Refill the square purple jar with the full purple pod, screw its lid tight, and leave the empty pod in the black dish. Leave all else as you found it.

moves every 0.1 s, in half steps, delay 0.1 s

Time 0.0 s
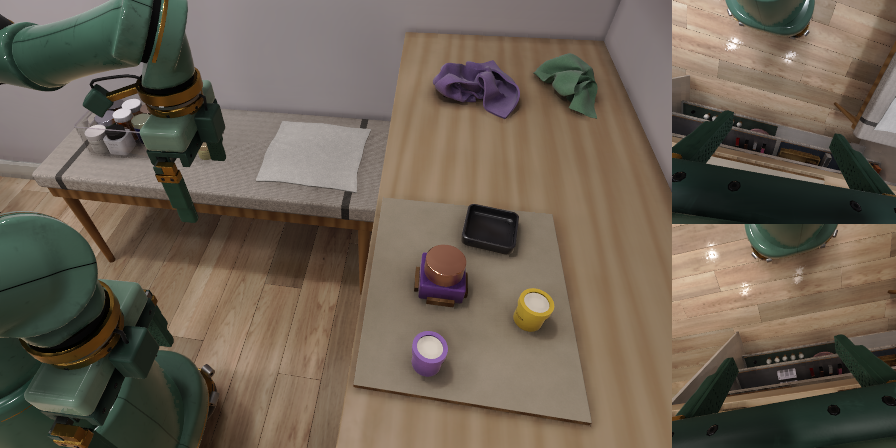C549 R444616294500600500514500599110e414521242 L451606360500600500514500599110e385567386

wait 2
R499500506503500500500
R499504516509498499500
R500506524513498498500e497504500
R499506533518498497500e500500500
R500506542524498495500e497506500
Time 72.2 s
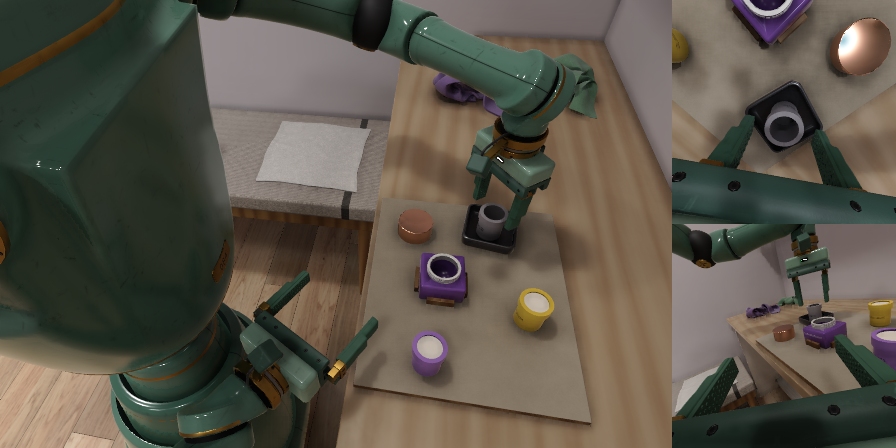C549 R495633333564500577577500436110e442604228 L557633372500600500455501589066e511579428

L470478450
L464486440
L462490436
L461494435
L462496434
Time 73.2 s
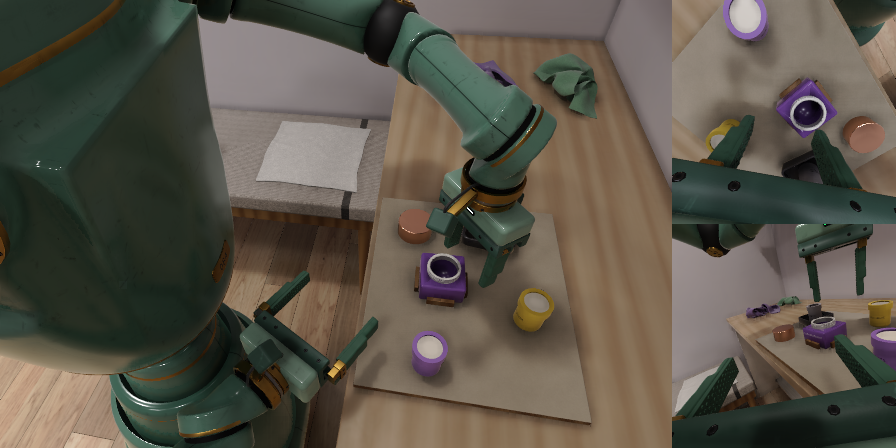C549 R495634333564500577577500436110e442604228 L538628339500600500455500589066e517578407

L461506435
L461508439
L464510447
L469512453
L477514460
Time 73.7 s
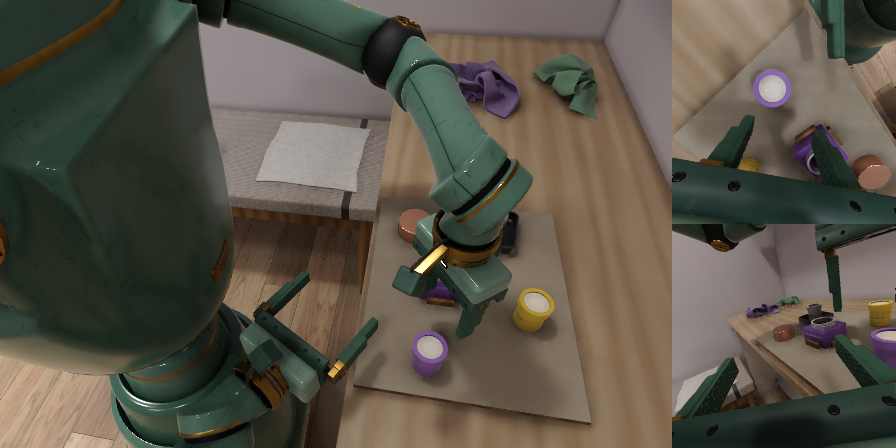C549 R495634333564500577577500436110e442604228 L528630323500600500455500589066e516579393

L483516473
L490518485
L495512493
hold
L500498500
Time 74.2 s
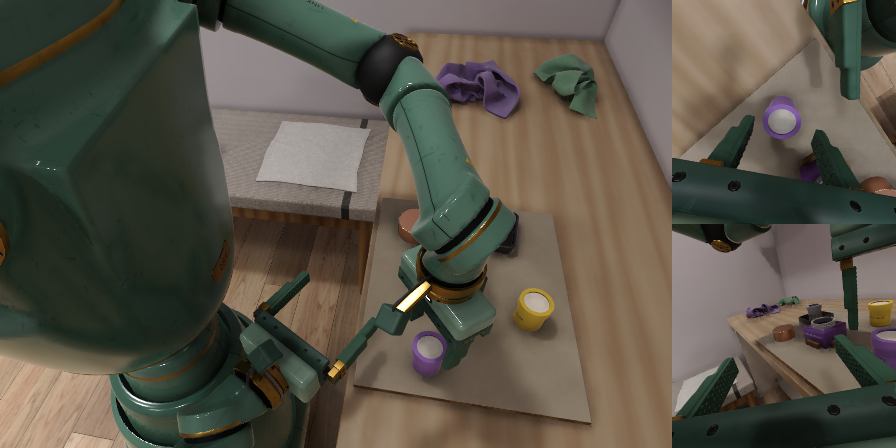C549 R495633333564500577577500436110e442604228 L525634317500600500455500589066e514581389

hold
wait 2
L499506498500500500497
L498514497500500500494
L498516497
L498516497500500500497
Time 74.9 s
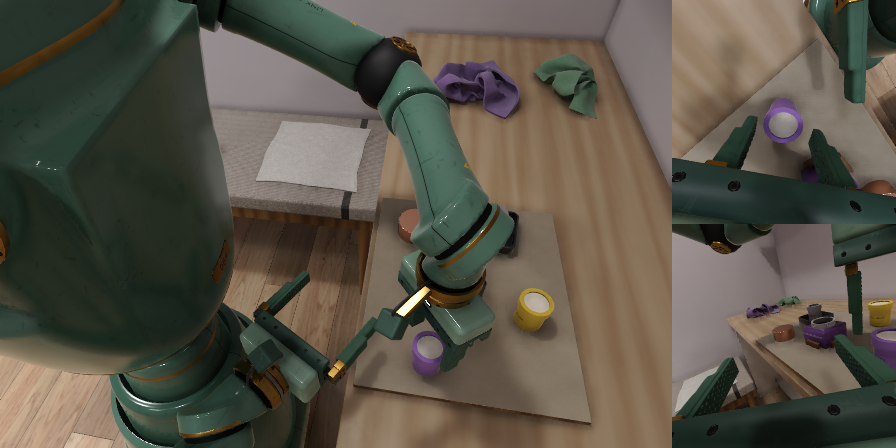C549 R495634333564500577577500436110e442604228 L525637317500600500455500589060e513583388

L498514497
L499512498
hold
hold
L500500500500500500460
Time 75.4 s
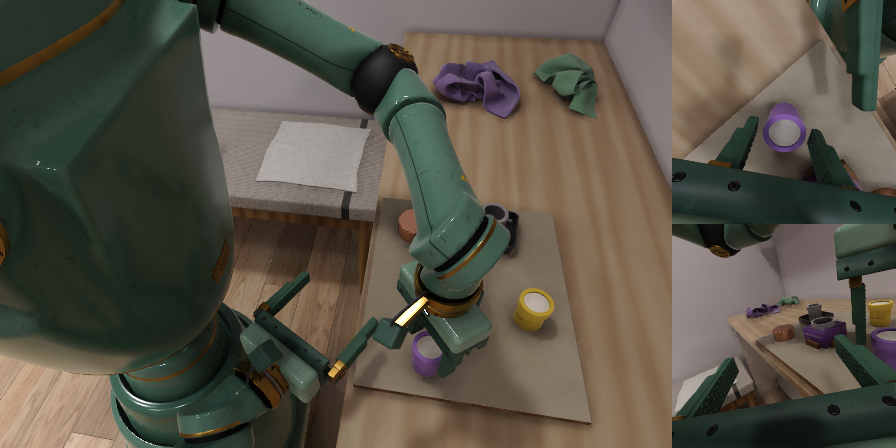C549 R495634333564500577577500436110e442604228 L525639316500600500455500589057e513584388

L500500500500500500460
L500500500500500500490
L498500501500500500490
L498500501500500500490
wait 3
L500492500
L500484500
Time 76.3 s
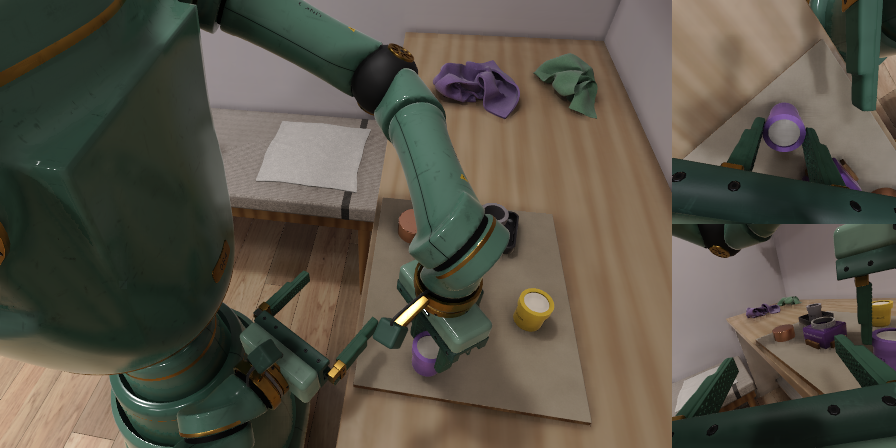C549 R495634333564500577577500436110e442604228 L525639316500600500455500589043e513584388

L499476498
L500470500e506490501
L501464504
L504460512
L506462523
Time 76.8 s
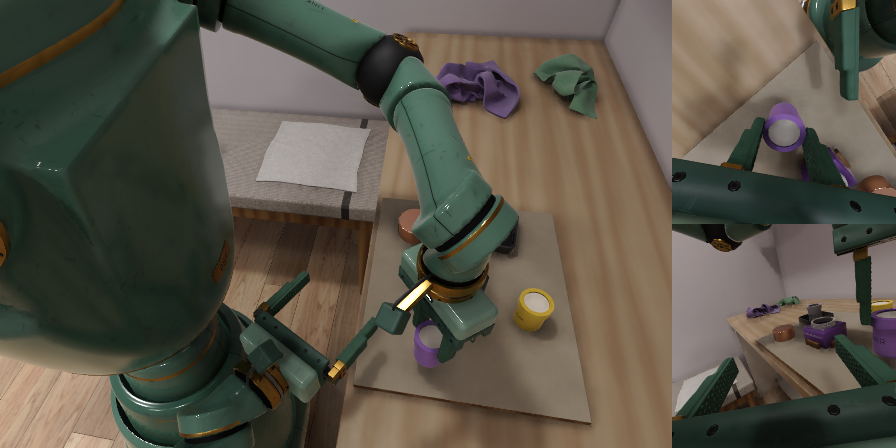C549 R495633333564500577577500436110e442604227 L525630317500600500455500589043e515580389

L507468530
L511476536
L513482542
L513486545
L511488546
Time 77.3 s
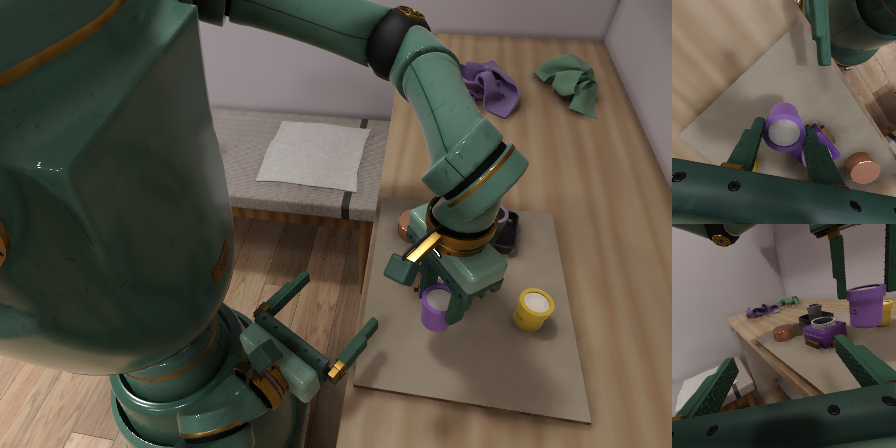C549 R495634333564500577577500436110e442604227 L528624327500600500455500589043e518575399

L513492545e499500543
L515494546e497504541
L513498545
L513500545
L513500542
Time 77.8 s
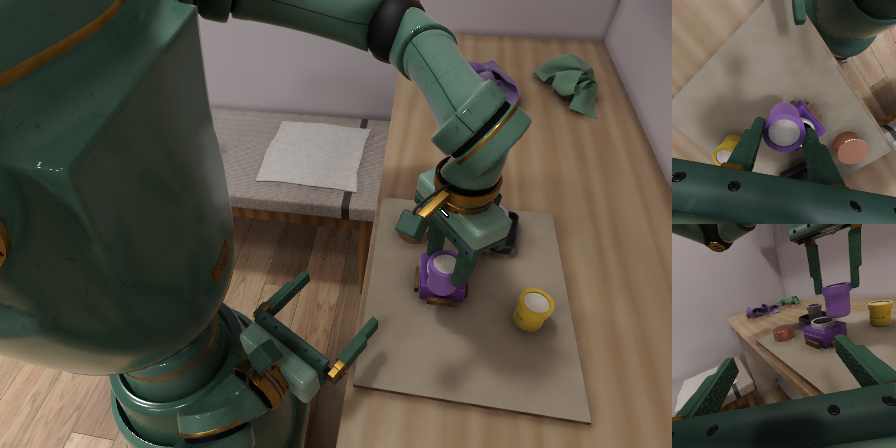C549 R495633333564500577577500436110e442604227 L532623340500600500455500589043e517575411

L512504541
L510508535
L508510529
L504512519
L501512509
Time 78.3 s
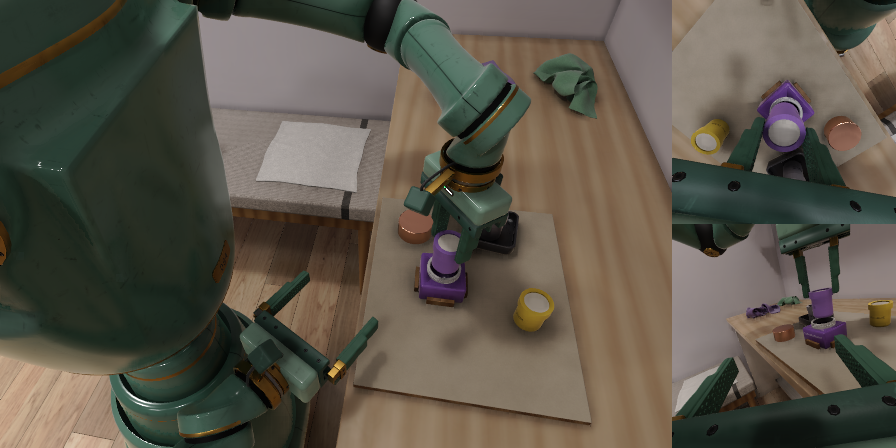C549 R495634333564500577577500436110e442604227 L534626348500600500455500589043e515577418

hold
L501502502
hold
hold
hold
L498502501
